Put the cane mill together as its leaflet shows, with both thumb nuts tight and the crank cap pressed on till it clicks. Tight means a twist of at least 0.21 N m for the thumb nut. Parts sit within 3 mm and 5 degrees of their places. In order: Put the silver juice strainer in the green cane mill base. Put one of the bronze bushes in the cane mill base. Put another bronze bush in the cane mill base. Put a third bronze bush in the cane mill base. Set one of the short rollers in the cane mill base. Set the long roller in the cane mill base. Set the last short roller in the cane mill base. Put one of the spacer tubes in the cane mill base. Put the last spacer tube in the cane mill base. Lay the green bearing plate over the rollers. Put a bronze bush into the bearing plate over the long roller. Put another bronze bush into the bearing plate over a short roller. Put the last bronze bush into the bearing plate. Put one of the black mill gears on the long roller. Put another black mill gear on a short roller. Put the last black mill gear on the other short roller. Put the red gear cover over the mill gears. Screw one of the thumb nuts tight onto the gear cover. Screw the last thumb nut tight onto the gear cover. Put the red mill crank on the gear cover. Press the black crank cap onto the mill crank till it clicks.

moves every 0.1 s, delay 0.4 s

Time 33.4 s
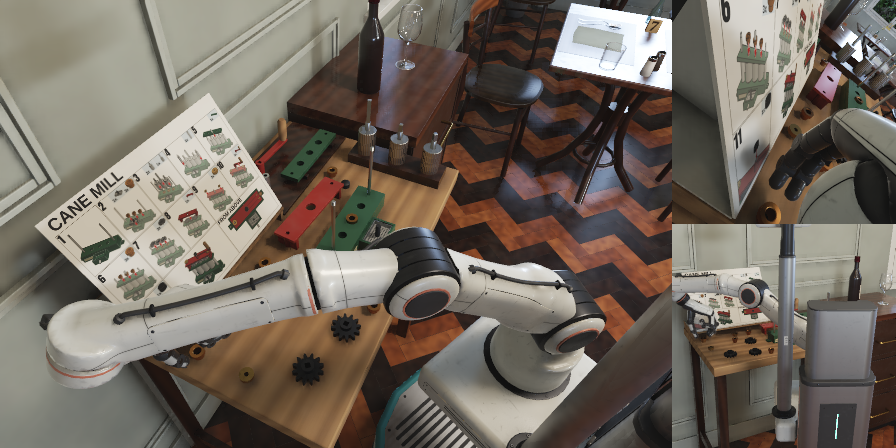C546 R435685353500600502543498590040t521535677i534597678m509597678r486557593l470555585e526619342

hold
hold
hold
R501498500t500507500i499495500m500494500
Rt500512500i499489500m500489500
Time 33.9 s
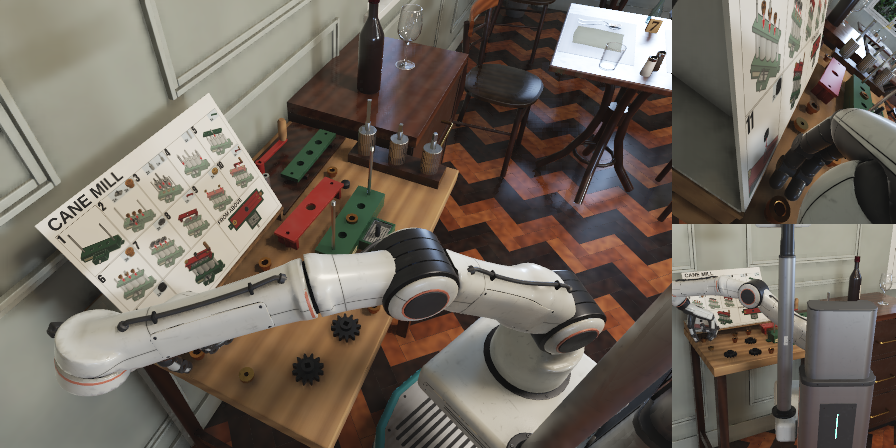C546 R435690353500600502543498590040t521535677i534597678m509597678r486557593l470555585e526619342

Rt500505499i499498500m500498499
Rt501513496i499494498m500494497r500501497l501501497
Rt500499500i500497500m500499500r500500501l501500500
Rt500506499i500495500m500495500r501500500l500500499
Rt501515496i499492498m500491497r500500497l500500498
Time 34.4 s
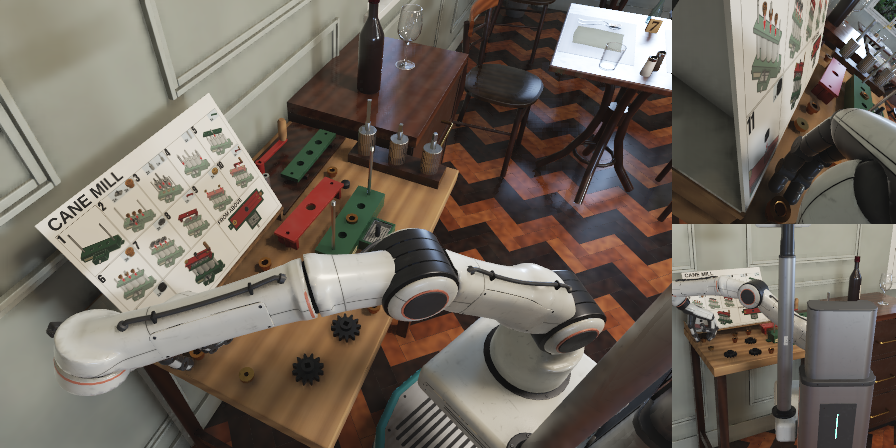C546 R435689353500600502543498590025t521543677i533590678m509589678r486557593l470555585e526619342

Rt503528490i498489496m499487494l501500496
Rr500500496l501501496
Rt502526491i499488496m499487495r500500496l501501496
Rr500501496
R502498500r500501496l500501497
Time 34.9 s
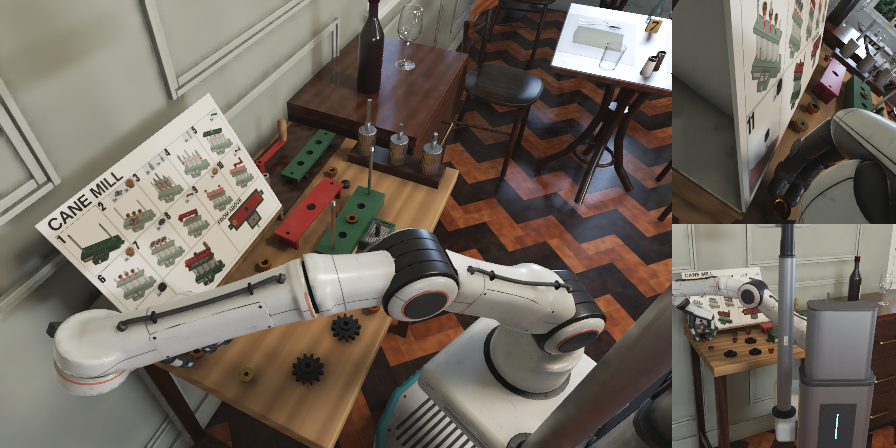C546 R435689353500600502543498590019t522547676i533587677m509588677r486557591l470556582e526619342

Rr500501496l500501497
R501497500t501523492r500501496l500501497
R501496500
R501494500t500522492r499501497l500501497
R501492500
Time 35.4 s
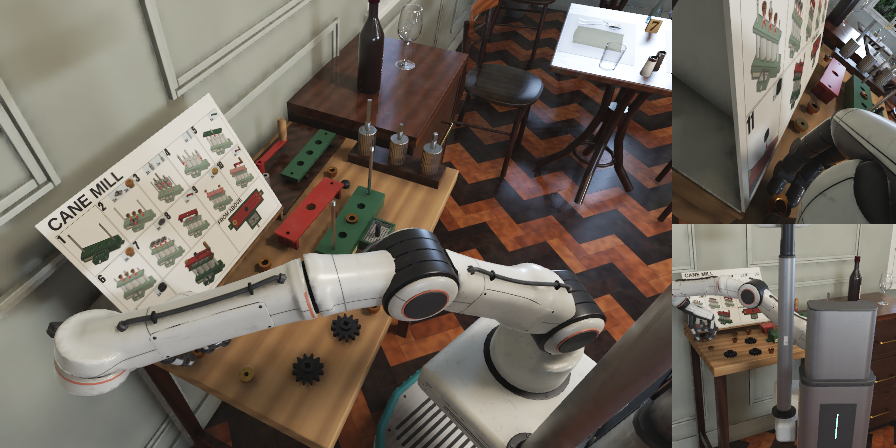C546 R435689353500600502543498590017t523549675i534587677m508588677r486558585l470557577e526619342

R502490502500499500500
R506486506500496500500i497489497m500488495r500502499
R510483513500493500500
R516482524500488500500
R521484532500484500500
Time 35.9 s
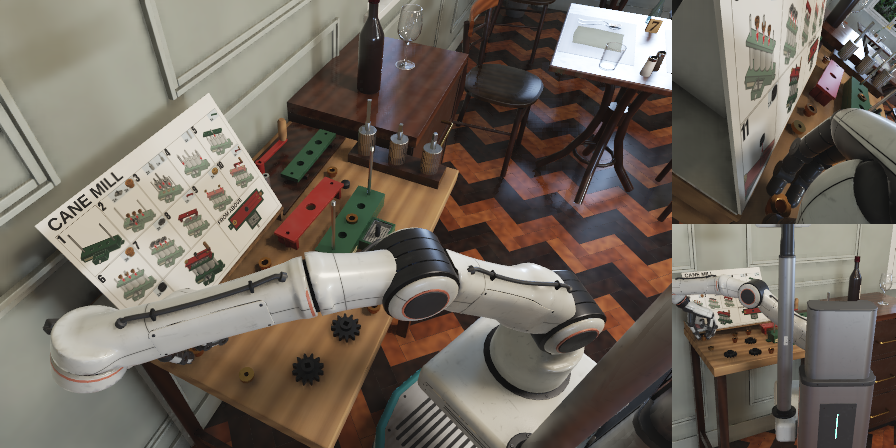C546 R435687353500600502543498590017t523549675i534587677m508588677r486559580l469559573e526619342

R525485538500481501500t500521493
R527486541501479500500t500520493
R529486545501477500500
R530486549501474500500t499520493i499489496m500489495
R532485552501473501500
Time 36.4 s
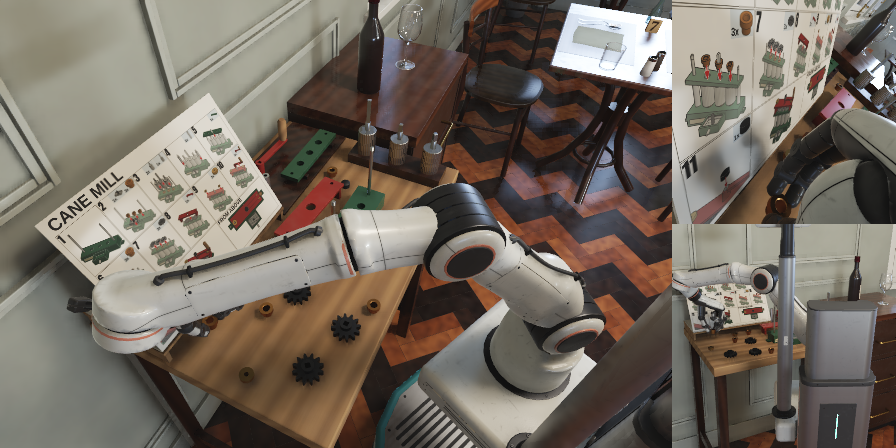C546 R442679364499600502522498597017t523549675i533587678m508588677r486561579l469559572e538604347

R532485553501473501500
R532486553501473500500
R533486553501472500500
R532487551501473501500t501522493m500488495
R529489542501478502500
